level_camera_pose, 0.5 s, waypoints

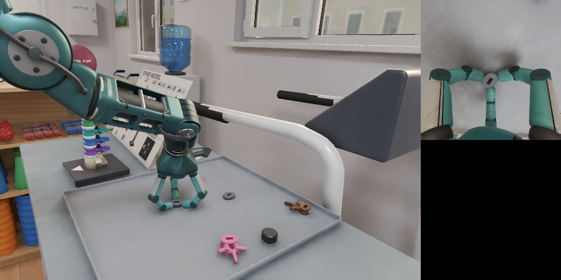R -66 368 605, 0 100 0, 23 0 -97, 28, tips 0 -23 136, 19 11 136, -19 11 136. Base. Camera 1231, 1 31 95, 100 -4 0
R483592401500600500523500403028t500500500i500500500m500500500 B500500500

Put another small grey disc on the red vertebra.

R482587402500600500534500406025t500501500i499500500m502499500
